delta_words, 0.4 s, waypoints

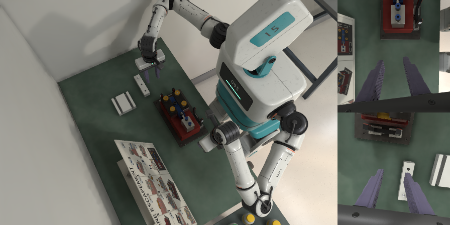R -95 1171 738, 0 100 0, -88 0 -47, 44. L 136 1084 376, -17 96 22, 80 0 61, 40. Base. Camera 2118, -1 91 42, 100 1 0

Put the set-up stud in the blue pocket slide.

R left 61 down 19 away 48 cw 1 close 22 L right 0 B500500500
